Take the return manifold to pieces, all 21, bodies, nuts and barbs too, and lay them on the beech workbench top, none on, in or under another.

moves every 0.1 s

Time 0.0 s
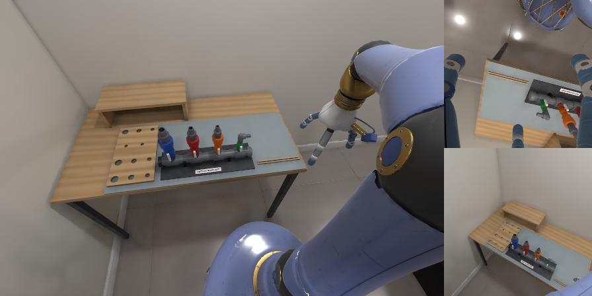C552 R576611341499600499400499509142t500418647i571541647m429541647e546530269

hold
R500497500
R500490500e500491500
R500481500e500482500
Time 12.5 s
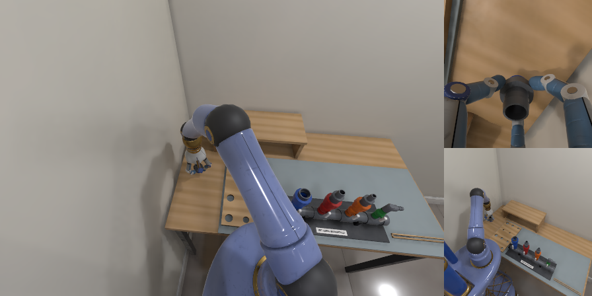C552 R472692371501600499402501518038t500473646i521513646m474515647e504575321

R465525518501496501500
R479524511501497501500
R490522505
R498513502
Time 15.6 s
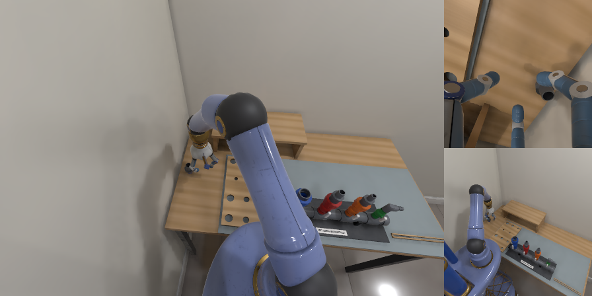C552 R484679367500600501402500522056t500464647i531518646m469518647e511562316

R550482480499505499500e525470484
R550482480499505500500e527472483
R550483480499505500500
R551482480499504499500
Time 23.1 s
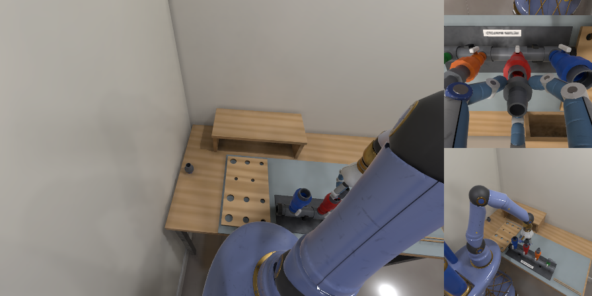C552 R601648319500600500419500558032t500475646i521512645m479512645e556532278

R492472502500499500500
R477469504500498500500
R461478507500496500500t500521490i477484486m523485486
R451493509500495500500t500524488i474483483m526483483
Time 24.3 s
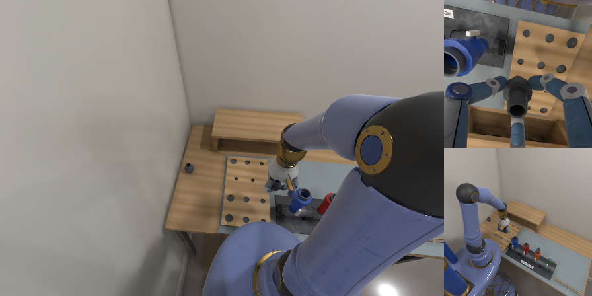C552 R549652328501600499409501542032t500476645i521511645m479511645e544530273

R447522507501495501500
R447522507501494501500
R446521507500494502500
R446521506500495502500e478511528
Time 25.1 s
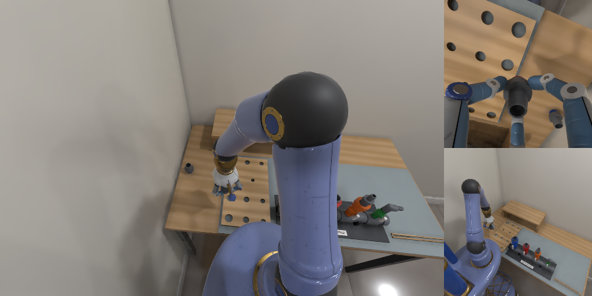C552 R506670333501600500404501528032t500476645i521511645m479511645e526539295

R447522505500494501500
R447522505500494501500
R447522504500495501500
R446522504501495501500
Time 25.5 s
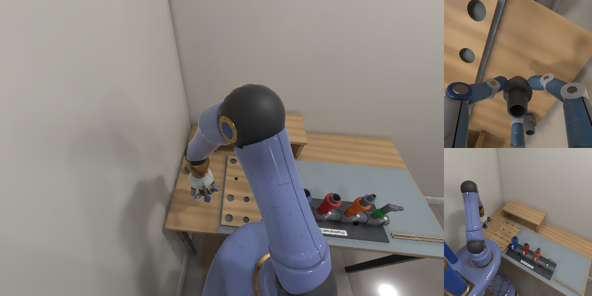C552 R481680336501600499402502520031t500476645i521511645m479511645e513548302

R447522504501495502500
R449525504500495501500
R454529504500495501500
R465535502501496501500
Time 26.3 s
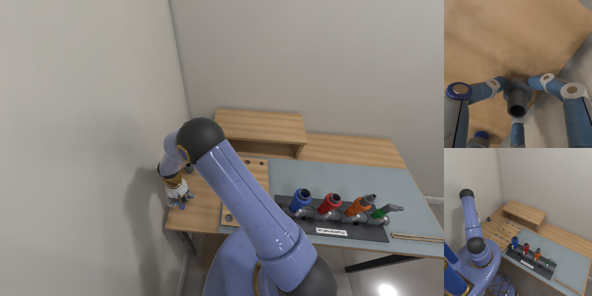C552 R457703338501600500401501512031t500476645i521511645m479511645e492572310

Rt500523488i475483483m527483482
Rt500519491i480486488m522486487
Rt500521489i476484485m525484484
Rt500518492i480487489m521487488
Rt500506498i493495497m508495497
Rt500499500i500501500m500501500
Rt500499500i501501500m499501500
Rt500499500i501501500m499501500
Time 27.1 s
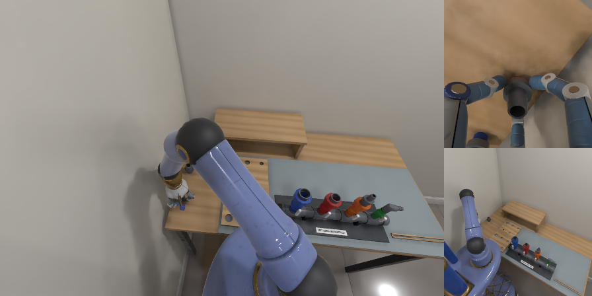C552 R457703338500600500401500512036t500474646i523513645m477513646e491572310

Rt500498500i502500500m499501500
Rt500497500i503501500m497501500
Rt500497500
Rm497501500
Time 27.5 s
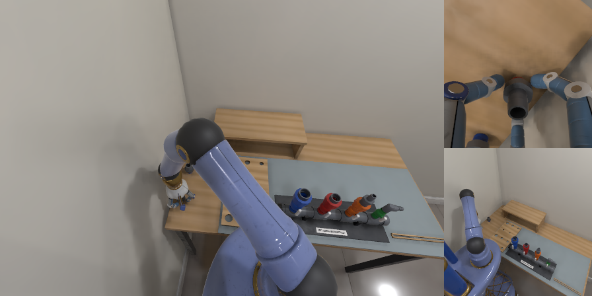C552 R457704338500600500401500512042t500470646i525514645m475514646e491572311

Rt500498501i502502501m498502501
Rt500498501i502502501m498502501
Ri502502501
Rt500499500
Rt500499500m499501500
hold
R500498500
R501487500
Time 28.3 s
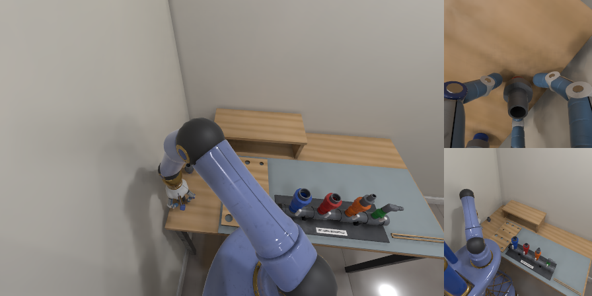C552 R457703337500600500401500512048t500468646i527516646m472516647e491572310

R502473500
R507459500
R514451499
R525452498499502500500e527462483
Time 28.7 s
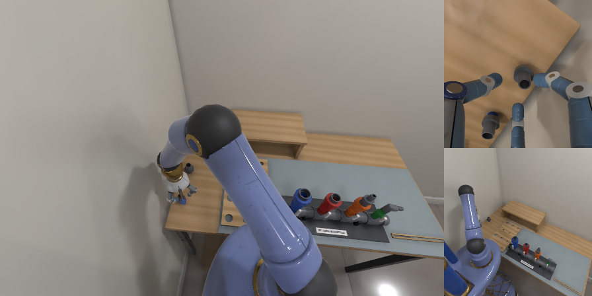C552 R460689337500600501401500512048t500468646i527516646m472516647e498561306

R534456498499503500500t500498500i502501500m498501500e530464482
R543465497499504499500e534468484
R549472496500504499500i502501500
R553479496500504499500
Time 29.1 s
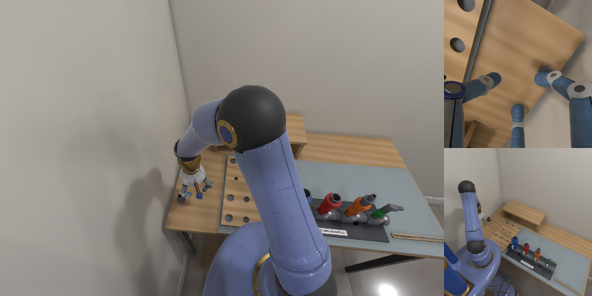C552 R479672336499600501402499518052t500466647i529517646m470517647e512547299

R555483496499505499500
R556485495499505499500
R556485495499505499500
R556486495499504499500
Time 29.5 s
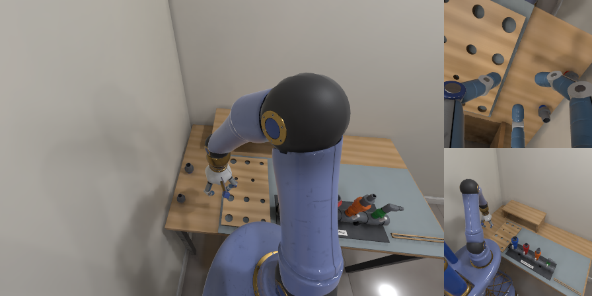C552 R502665334500600500403499525052t500466647i530517646m470517647e526538293

R556486495500505499500
R555486495500505499500
R555485494499505499500
R556485494499504499500
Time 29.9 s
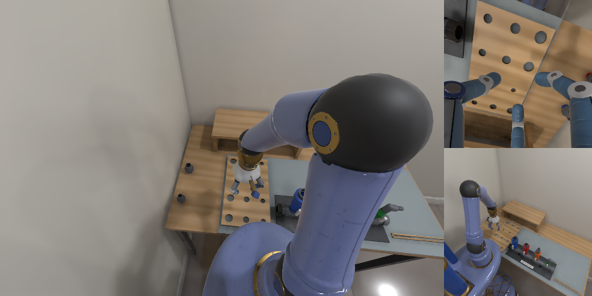C552 R522660332499600500405499530052t500466647i530517646m470517647e537533284

R556485494500505499500
R555486494500505499500
R555486494499505499500
R556486494499504499500
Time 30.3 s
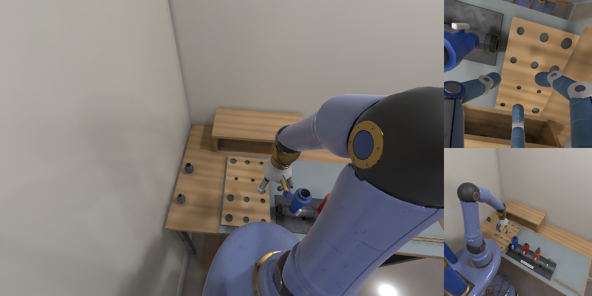C552 R548654329499600500407499537052t500466647i530517646m470517647e543531275

R556485493499504498500
R556485493500505498500
R557485493500505499500
R556485493499505499500
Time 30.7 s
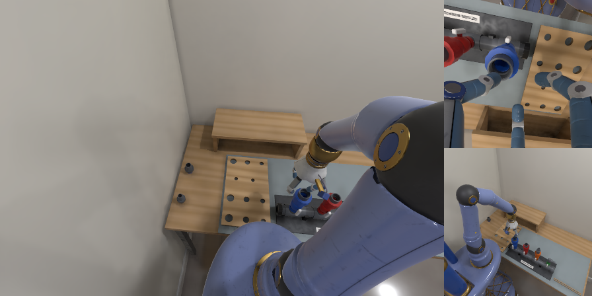C552 R570647326499600501410499543052t500466647i530517646m470517647e547530270

R556485493499505499500
R556485493499505499500
R556486492500505499500
R557486492500505498500
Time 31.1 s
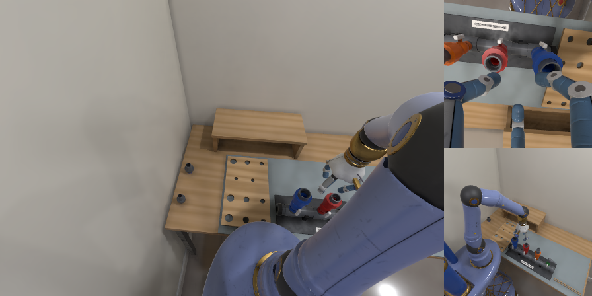C552 R593641322499600501413499550052t500466647i530517646m470517647e551530271

R556485492499505498500
R555485491499504499500
R555487491500504499500
R554495491500505499500
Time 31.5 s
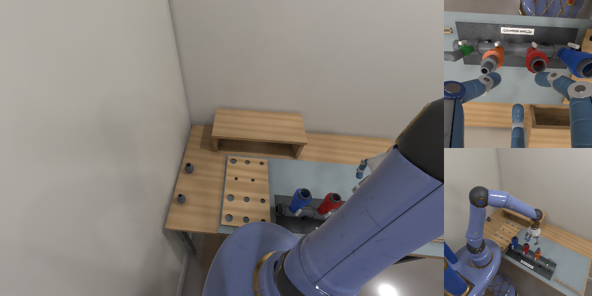C552 R613636319499600500416499554052t500466647i530517646m470517647e557532277

R549506492500505499500
R532519496
R516526498500501499500e514510518
R504519499
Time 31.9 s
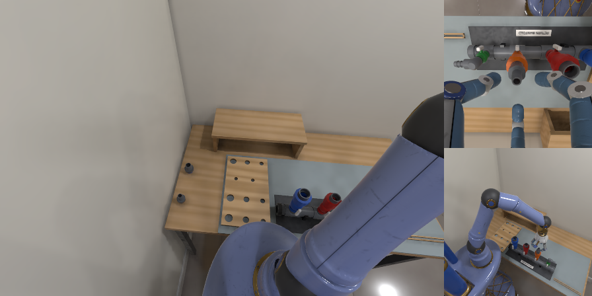C552 R628643317499600500418500558052t500466647i530517646m470517647e566537285

hold
hold
hold
R500508501
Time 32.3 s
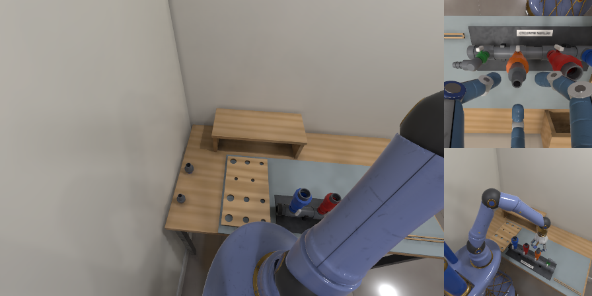C552 R628644317500600500418500558052t500466647i530517646m470517647e567537286

R500516501
R500521501
R500522501
R500521500
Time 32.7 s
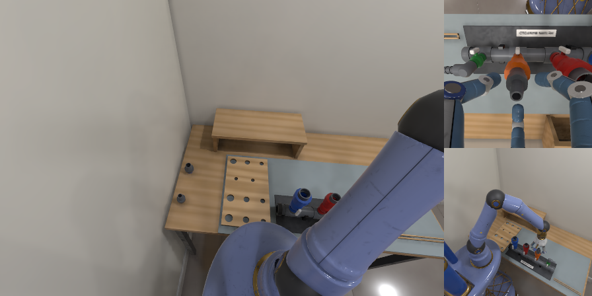C552 R628652317500600500418500558052t500466647i530517646m470517647e570540289

R500518500
R500510500
hold
hold
Rt500503500i498499500m502499500
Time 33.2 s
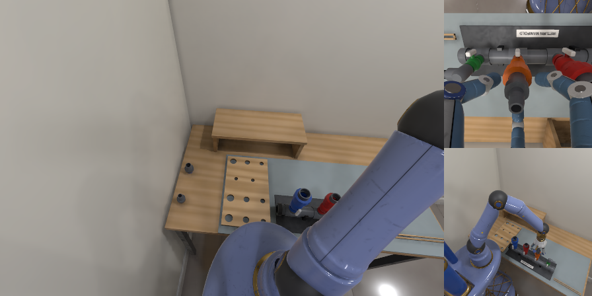C552 R628657317500600500419500558052t500466647i530517646m470517647e572541291

Rt500508500i493496500m507496500
Rt500512500i490494500m510494500
Rt500512500i490494500m510494500
Rt500503500i498499500m502499500
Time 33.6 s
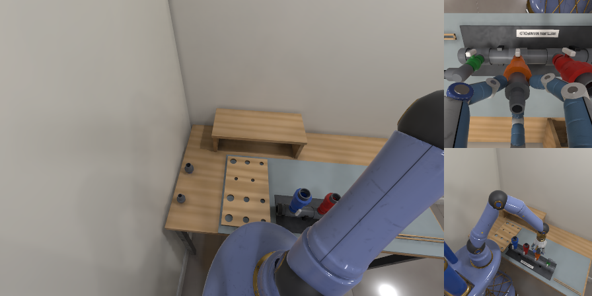C552 R628657317500600500419500558033t500476647i521512647m479512647e571541291

Rt500506497i492496496m508496496
Rt500516491i480489488m519489488
Rt500526485i470482478m530483478
Ri470482478m529483479
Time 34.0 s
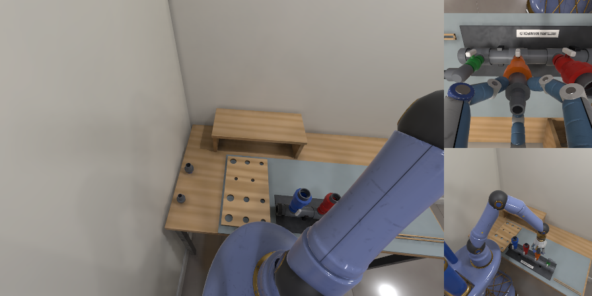C552 R628657317500600500419500558028t500477646i519512645m481511645e572541291

Rt500522488i474483482m525484483
Rt500517492i481487489m517488490
Rt500519490i478485486m521486487
Rt500519491i479485487m520487488
Rt500517492i481486489m518488490
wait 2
R499498500
hold
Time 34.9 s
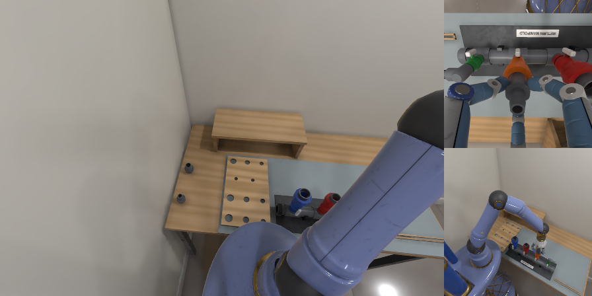C552 R628657317500600500418500558028t500477646i519512645m482511645e571541291

hold
R500496499t500521489i476483484m523485485
R500494499t500524487i473481481m526484482
R500492500t500525486i472481480m527483481
R499491500t500523487i475482482m524485484
R500491500t500517491i482485488m516488490
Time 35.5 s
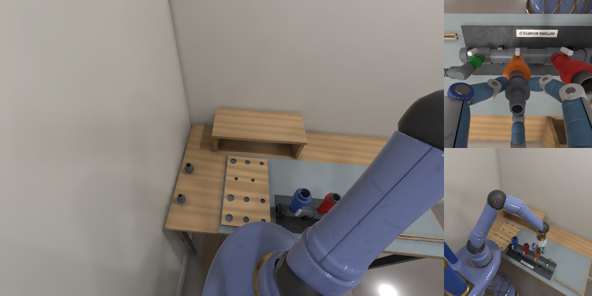C552 R628655317500600500418500558027t500478645i519511645m483511644e571540290

R500490500
R500488500
R500489500
R500493500
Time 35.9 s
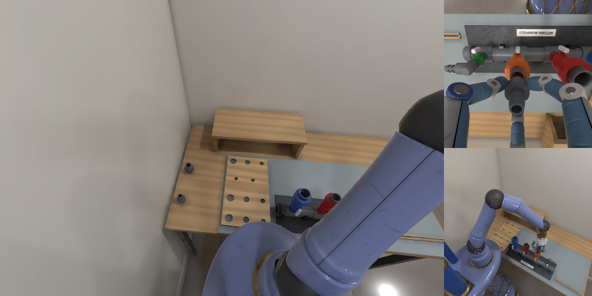C552 R628650317500600500419500558028t500477645i519510645m482510644e569539288

hold
hold
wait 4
R500501500
Rt500519491i482485488
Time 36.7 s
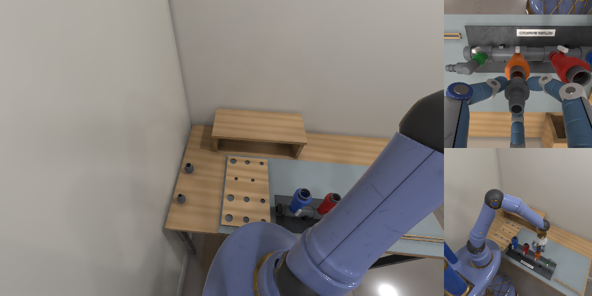C552 R628650317500600500419500558028t500477645i519510645m482510644e569539288

R500500500
hold
R500497500
R497485500
R492473501
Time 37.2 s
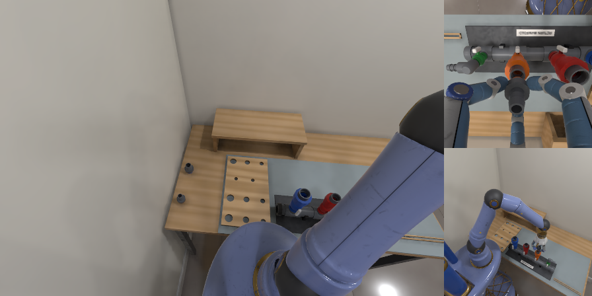C552 R627649317500600500419500558028t500477645i519510645m482510644e567538286

R477468504500501500500
R462471508500502500500t500521489i479483485m519487488
R451484510500503500500t500524488i476481483m522485486
R445497510500503501500t500527486i473480480m525484483
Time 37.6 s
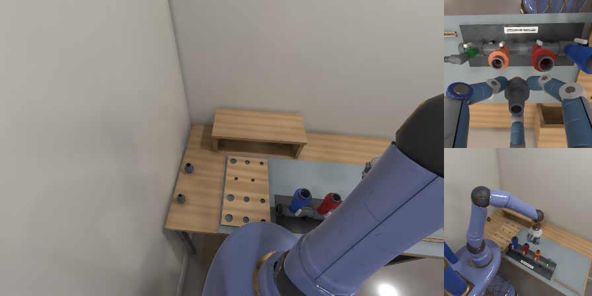C552 R616637319501600501420501560027t500477645i519510645m482510644e557532277

R444507510500503501500
R444511510500502501500
R444513509500502501500
R444513508500503501500
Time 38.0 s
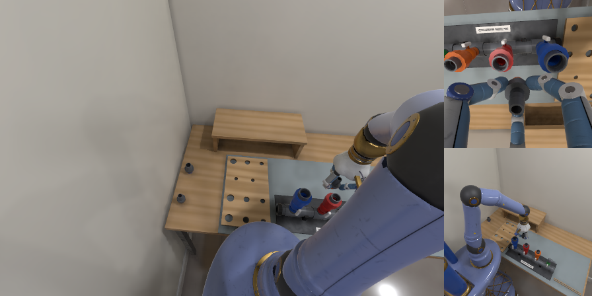C552 R593640324501600500422501563027t500477645i520509645m482510644e550530271

R444513507500503501500
R443513507500502501500
R443513506500502502500
R444513506500503502500
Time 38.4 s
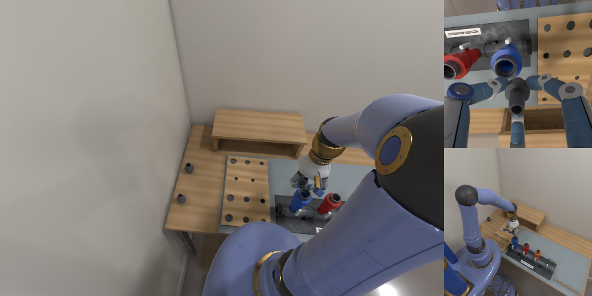C552 R570645326501600500424501565027t500477645i520509645m482510644e546530269

R443513505500503501500
R443513504500503501500
R443513504
R443513504501502502500
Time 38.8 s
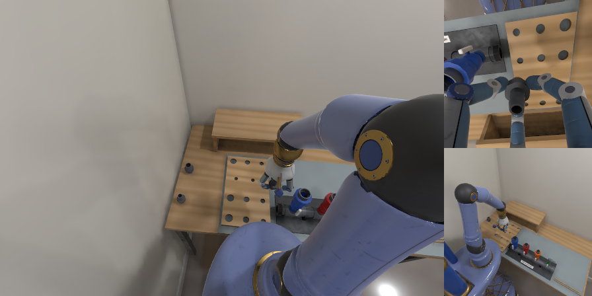C552 R547651328501600499427501569027t500477645i520509645m482510644e542530272

R443513503501503502500i472482480m525483483
R443513502500503501500
R443513501500503501500
R442513501
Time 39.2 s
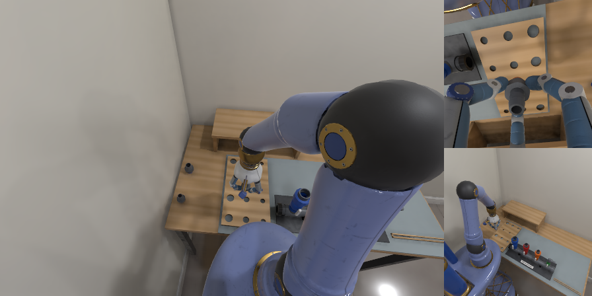C552 R520657329502600500430501572027t500477645i519509645m482509644e536532280

R442513500500502502500
R442513500500503502500
R442513499500503502500
R443514498500503501500
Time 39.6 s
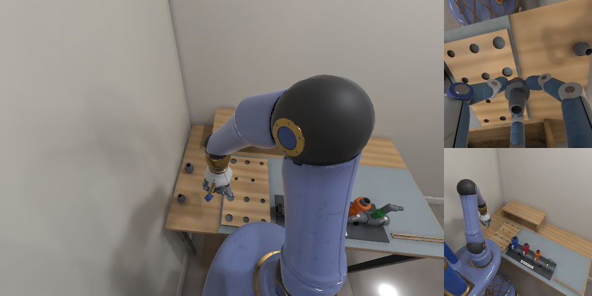C552 R497662329501600500433501574027t500477645i519509644m482509644e526536288

R444518497500503501500e464516515
R446523498
R452531498501502501500
R459539497i472483481m525483483
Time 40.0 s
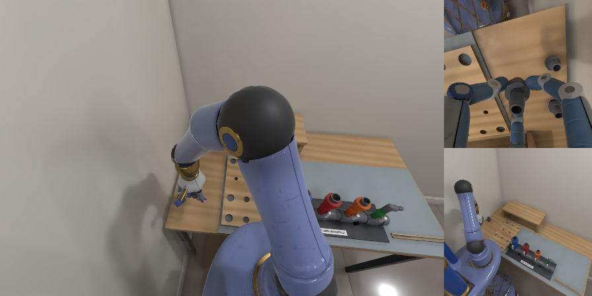C552 R475672328501600500436501577027t500477645i519509644m482509644e510544295

R470547498500502502500
R480551499
R490551500
R496547500
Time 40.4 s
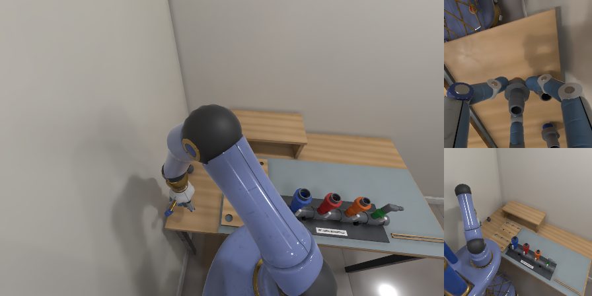C552 R466692327501600499437501578027t500477645i519509644m481509645e497559303

R499536500
R500525501
R501514501
Rt501524487i476484483m524485484
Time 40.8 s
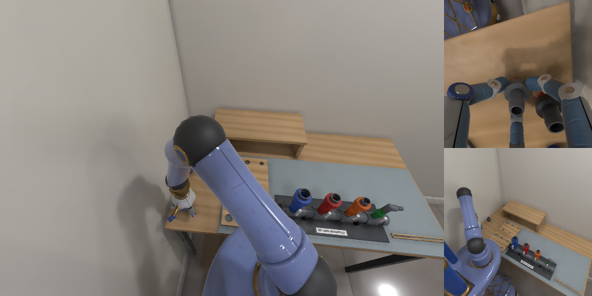C552 R465703327500600500437500578027t500477645i518509644m481509645e492567306

Rt501519490i481487488m519488489
Rt501522488i478485485m522487486
Rt500518492i481488489m518489490
Rt500506498i493495497m507496497
Rt500499500i501500500m500500501
Rt500499500i501500500m499500500
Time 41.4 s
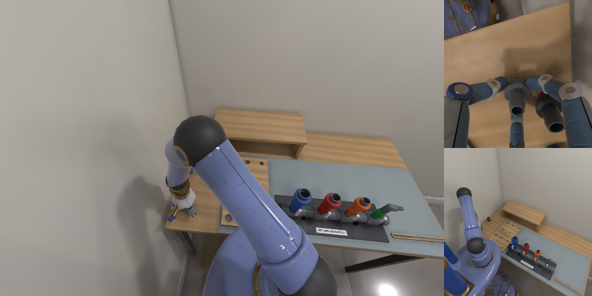C552 R465703327500600500437500578029t500476645i519510645m480509645e492567306

Rt500498500i501500500m499501500
Rt500498500i501501500m498501500
Rt500498500i502501500m498501500
hold
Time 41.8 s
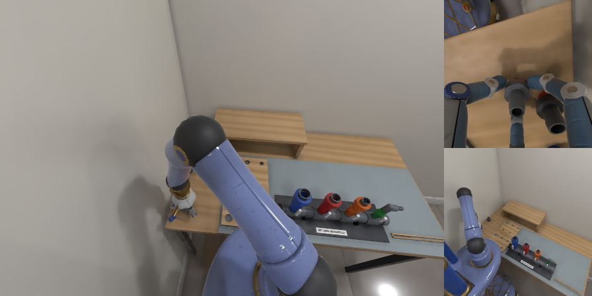C552 R465704327500600500437500578034t500474645i521511645m478510645e492567307

Ri502501500m498501500
Rt500498501i503502501m497503501
Ri503503501
Rt500498501m498503501
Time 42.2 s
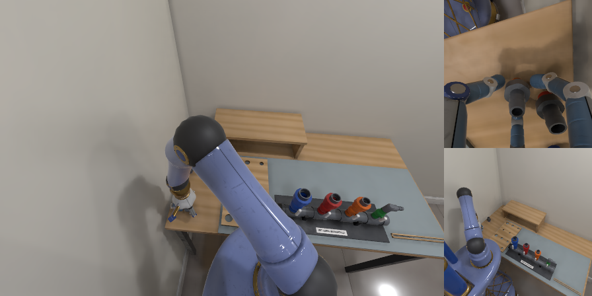C552 R465704327500600500437500578040t500472646i525513646m475513646e492567307

hold
R500497500t500499500
R501486500t500499500
R503473500500503500500m499501500
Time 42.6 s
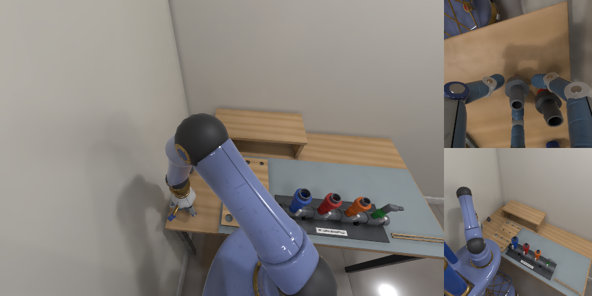C552 R466700327500600500437500578042t500471646i525514646m475514646e493565306

R511461502500512500500
R522455504500522499500
R534458506500535499500
R543465507500545500500
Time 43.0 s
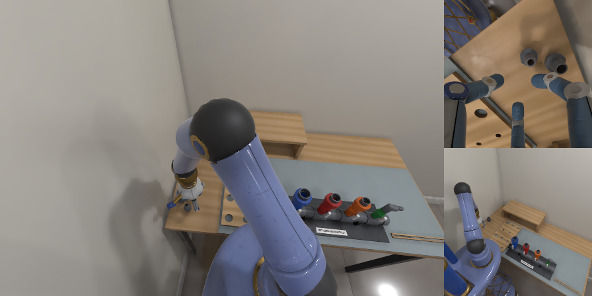C552 R476683329500600501471499596043t500470646i525514646m474515646e502552299

R547474507499550500500
R550479506499552500500t500497500i503502500m497502500
R549481505499552500500t500491500i508505500m492504500
R549481504500552499500t500486500i512507500m488507500
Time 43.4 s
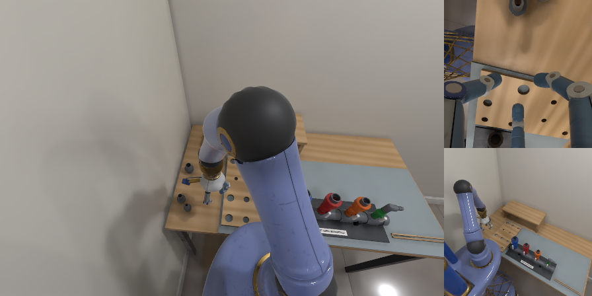C552 R496674332499600500544500590053t500465646i530517646m470517646e513543293

R549482502500552499500
R549482501500551499500
R549482500500551500500
R549482499499552500500
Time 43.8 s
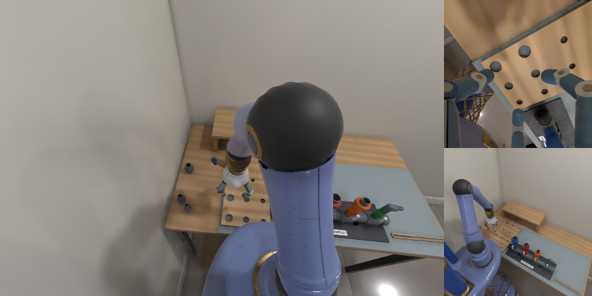C552 R516666332499600501593501536071t500456646i537521646m462522646e521537286

R549482498499552499500
R549482497499551499500
R549481496500551499500
R549481495500551499500
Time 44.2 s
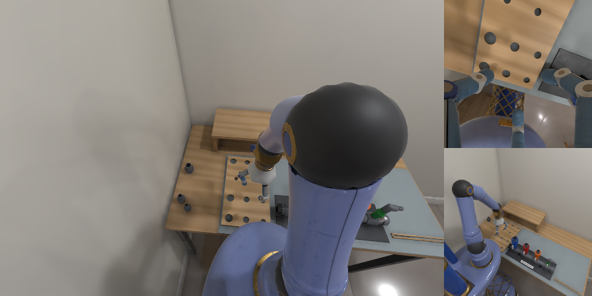C552 R536658330498600501593502462071t500456646i537521646m462522646e529533280

R550482494499552498500
R549482493499552498500
R549482491500552499500
R549482490500551499500
